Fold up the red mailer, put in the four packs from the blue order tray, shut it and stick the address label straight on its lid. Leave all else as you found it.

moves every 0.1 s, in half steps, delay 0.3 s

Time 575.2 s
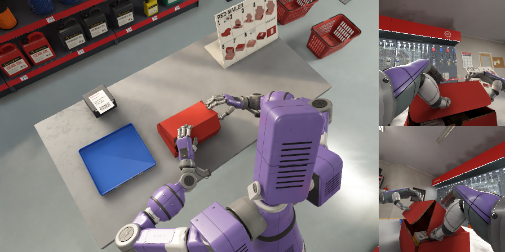C564 R546777402421543456444421524080t516497624i521592625m504592625r488593622e649740386 L521770372527550582542571443048t515485624i521423626m504422626r488421622e468757263

R495500503
Rt500502500
Lt498499500
Rt500502500
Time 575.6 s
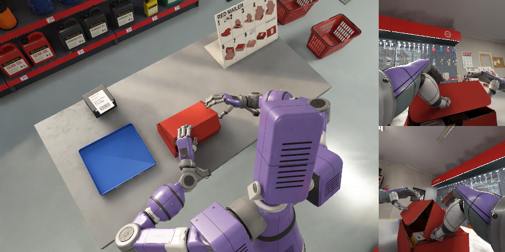C564 R544777403421543456444421524079t515499624i521593625m504593625r488594622e648741387 L521770372527550582542571443047t515485625i521423626m504422626r488421622e468757263

Rt500502500 Lt498499499
R498502500
R498508500t500502500
R500512500
R500514500
R498516500
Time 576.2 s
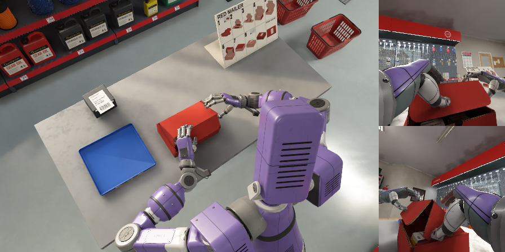C564 R544777403421543456444421524078t515500624i521593625m504593625r488594622e647741387 L521770372527550582542571443047t515484625i521423626m504422626r488421622e468757263

R498514500t499497500 Lt499499500
R498512500t497495500
Rt496492500
R496512499t495490499 Lt499500500
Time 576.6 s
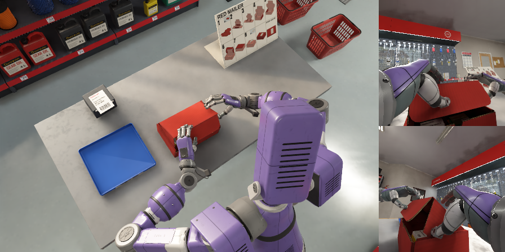C564 R544779403421543456444421524073t517506624i521593625m504593625r488594622e646742387 L521770372527550582542571443047t514484624i521423626m504422626r488421622e468757263

Rt494488499
Rt493487498 Lr500501500
R495510497t492485498
Rt491484498
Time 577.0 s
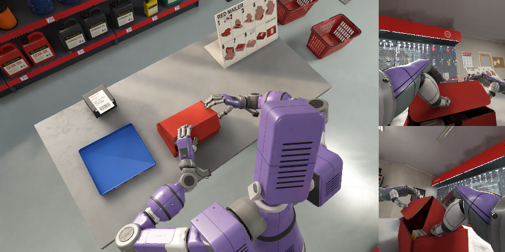C564 R544779404421543456444421524070t519508625i521593625m504593625r488594622e646742387 L521770372527550582542571443046t515484624i521423626m504422626r488421622e468757263

Rt491482497
R495514497t490481496 L499502504502502500500
Rt490481496 L499504506t499500500r499501500
Rt489480496 L497506507500504500500r500501500
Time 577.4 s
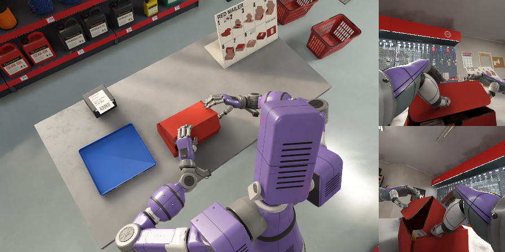C564 R544779404421543456444421524071t518507625i521593625m504593625r488594622e646742387 L521770372527550582542571443047t515484624i521423626m504422626r488421622e468757263

Rt489479495 L498506509500504500500
Rt489478495 L496506511500504500500
L498508513500506500500t499500500
R498516500t489478494 L498506513500506500500
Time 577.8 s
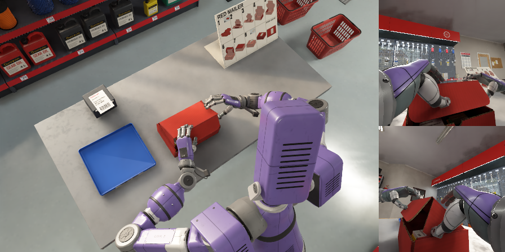C564 R544779403421542456444421524072t517506625i521593625m504593625r488594622e646742387 L521771373529550582541571443047t515484624i521423626m504422626r487422622e468757263

R498514500 L498506511500504500500
L498506511
Rt489479494 L500506512
Rt489482494 L501504514r500499500
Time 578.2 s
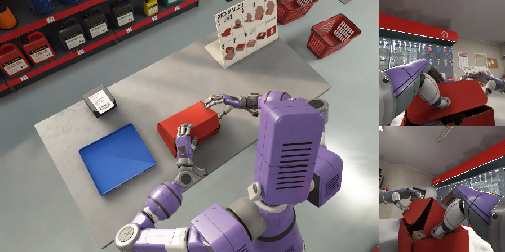C564 R544779403421542456444421524074t517504625i521593625m504593625r488594622e646742387 L520772374532550581539571441048t515485624i521423626m504422626r488422622e468757263

R500516500t490485495 L500504512
Rt490487495 L498504511t499498500
L498504511
Lt499497500
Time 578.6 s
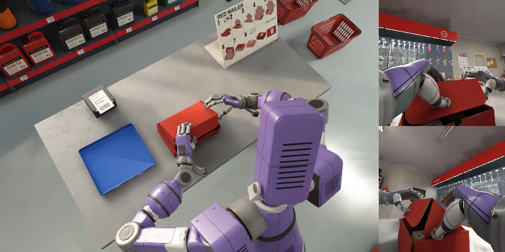C564 R544779403421542456444421524075t516503624i521593625m504593625r488594622e646742387 L521773376532550580539571441048t515486624i521423626m504422626r488422622e468757265

R498512502
R498514502 Lr500501500
Lt499497499
Lt499496499
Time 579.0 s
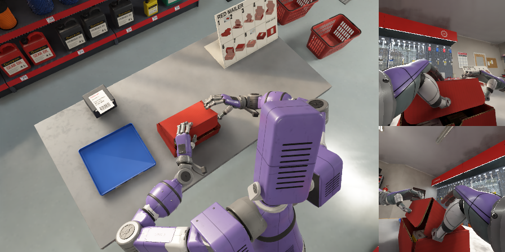C564 R544779403421543456444421524074t515504623i521593625m504593625r488594622e646742387 L520773377532550580539571441048t515485625i521423626m504422626r488421622e469757266

L500502502
L500504500
L498508500
Rt490486497 L498510498
L500512498
L500514498
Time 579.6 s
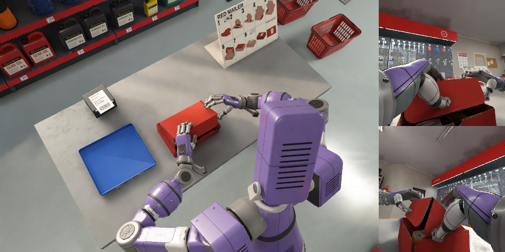C564 R544779403421542456444421524074t516504622i521593625m504593625r488594622e646742387 L520774377532550581539571441047t515484624i521423626m504422626r488422622e469758265

L500512498
L498512498500500500500t497498501
L498514500r499503499
L498514500m500501499
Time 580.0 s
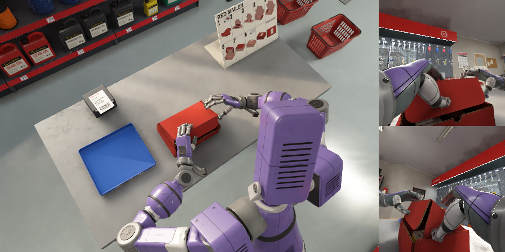C564 R544779403421542456444421524074t516504623i521593625m504593625r488594622e646742387 L521775376532550581539571441047t516484624i521423626m504422626r488420622e469759264

L498512500
L498512502
L498512502t498496499r500503500
Lt498496499m500500501
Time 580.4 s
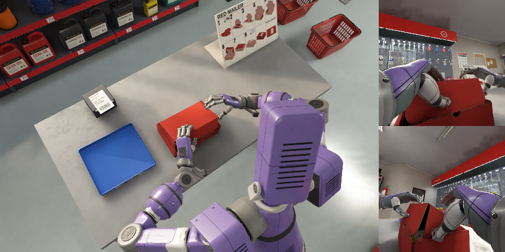C564 R544779403421542456444421524074t516504623i521593625m504593625r488594622e646742387 L521778375532549581538571441048t515485625i521423626m504422625r487421621e470760264

L496506503r500504500
Lt498496499
hold
hold
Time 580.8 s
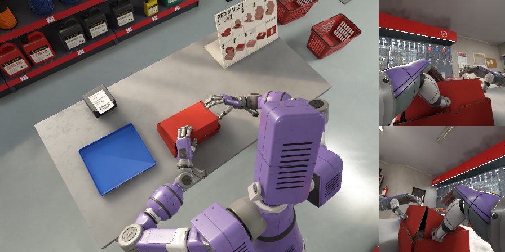C564 R544779403421542456444421524074t515504623i521593625m504593625r488594622e646742387 L521779375532549581538571441047t515485625i521423626m504422625r488420621e470760263

L498504502r499504500
L500504502
L502504500
L504504497
L505506495r500505500
